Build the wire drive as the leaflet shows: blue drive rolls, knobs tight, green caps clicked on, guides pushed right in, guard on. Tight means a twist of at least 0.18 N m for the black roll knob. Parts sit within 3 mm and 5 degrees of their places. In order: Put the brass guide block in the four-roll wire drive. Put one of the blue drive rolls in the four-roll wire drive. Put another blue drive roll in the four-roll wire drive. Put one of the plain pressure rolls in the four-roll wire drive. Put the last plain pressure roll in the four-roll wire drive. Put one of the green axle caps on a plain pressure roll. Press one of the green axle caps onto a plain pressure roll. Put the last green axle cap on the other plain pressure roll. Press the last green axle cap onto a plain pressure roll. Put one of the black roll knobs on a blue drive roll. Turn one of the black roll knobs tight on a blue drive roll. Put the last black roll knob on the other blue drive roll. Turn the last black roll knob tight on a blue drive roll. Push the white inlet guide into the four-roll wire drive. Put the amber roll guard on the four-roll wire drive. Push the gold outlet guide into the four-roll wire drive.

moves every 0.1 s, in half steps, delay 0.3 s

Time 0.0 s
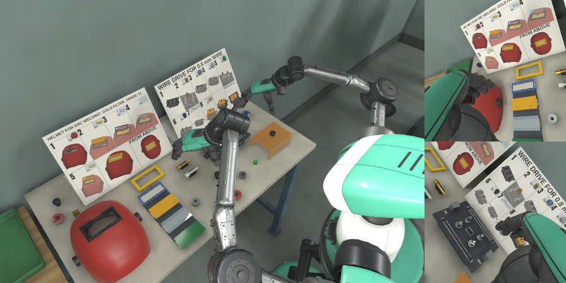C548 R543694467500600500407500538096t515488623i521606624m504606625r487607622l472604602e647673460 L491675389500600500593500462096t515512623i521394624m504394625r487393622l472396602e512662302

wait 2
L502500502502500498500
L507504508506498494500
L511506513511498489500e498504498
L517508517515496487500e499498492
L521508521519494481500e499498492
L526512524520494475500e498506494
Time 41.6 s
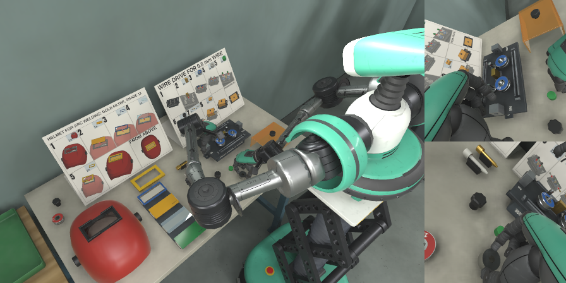C548 R531754436500600500420500560016t515524624i515566625m507544572r490540564l478539558e610686480 L497720443500600500457500410040t515491624i515415625m506456574r490460566l479461560e500660341

R500496502t501515497i502486496m500500497r500500497 L498502494500496500500t500501500
R498466506500498500500i502485496m500500497r500500497l500500498e497480514 L490514473500478500500
R495434516500494500500m500500497r500500497l500500498e500462528 L484528445500454500500
R485422549502478500500 L478542417500434502500
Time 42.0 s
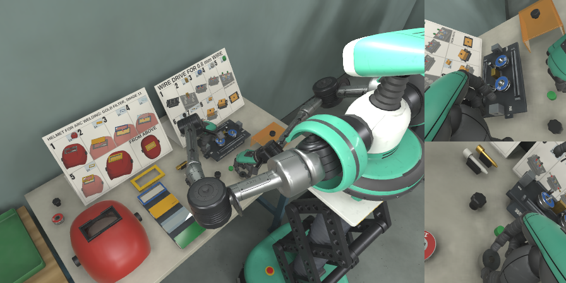C548 R531754436500600500420500560015t515525624i515565625m507544568r490540561l479540555e610686480 L497720443500600500458500409040t515491624i515415625m506456574r490460566l479461560e500660341

R475430582502460500500m500500497r500501498l500501498 L476550405500424502500
R471448602500452500500 L478552405500424500500
R469464604500450500500 L478548413500428500500
R467474606500448500500t502515496m500501499r499501499l500501499e537448542 L478546417500430500500e532472464
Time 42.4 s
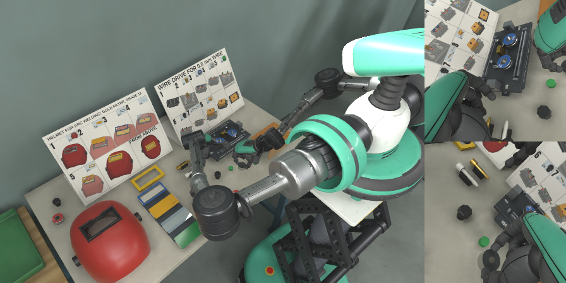C548 R528741445500600501412500548015t515525624i515565626m507544565r490540558l479540553e613677489 L492728428499600500498500400041t515492624i515415625m506456574r490460566l479461560e506650327

R465472611500446500500 L478546417500430500500
R465470611500448500500 L479540425500436502500
R467470608500450502500r500502499 L484532441500450502500
R471476600500454502500 L487520459500464502500
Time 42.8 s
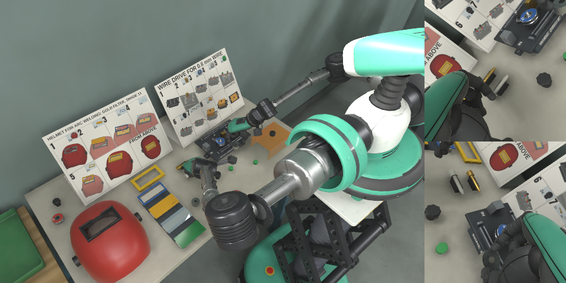C548 R522734466501600500401501513015t515525624i515565626m507545563r490542557l478541551e621666498 L488738411500600500546500411041t515492624i515415625m506456574r490460566l479461560e513644319

R477498576500466502500 L493510478500480502500
R487516545500478502500
R495518518 L500500500500498500500
hold
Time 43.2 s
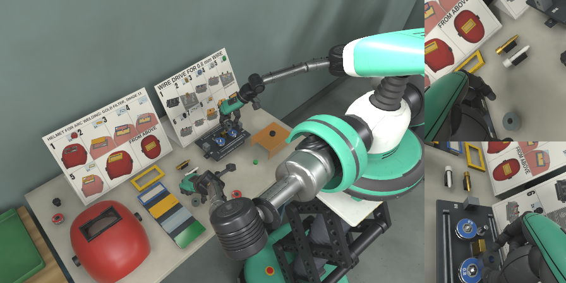C548 R516730485500600500402500482015t515525624i515565626m507545563r490543556l478542551e621664498 L485743401500600500568501427041t515492624i515415625m506456574r490460566l479461560e515643317

hold
hold
hold
R498500498
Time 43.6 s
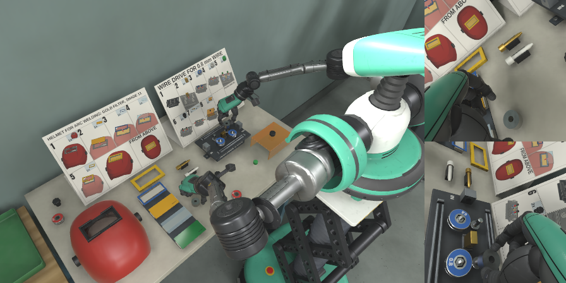C548 R515732488500600500403500478015t515525624i515565626m507545563r490543556l478542551e620666497 L485743401500600500569501428041t515492624i515415625m506456574r490460566l479461560e515643317

R496502496 L500500500
R498506496
R500510498
R502512500t501514497
R500498500
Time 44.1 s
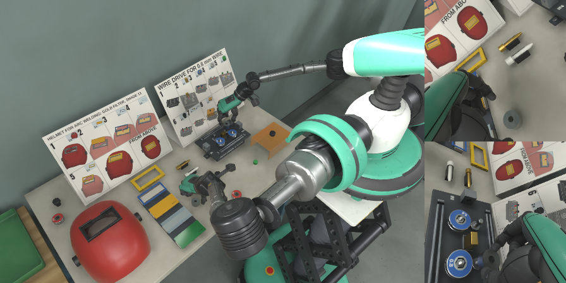C548 R515732487500600500402500478015t515525624i515565626m507545563r490543556l478542551e619666497 L485743401500600500569500428041t515492624i515415625m506456574r490460566l479461560e515643317

hold
hold
hold
hold
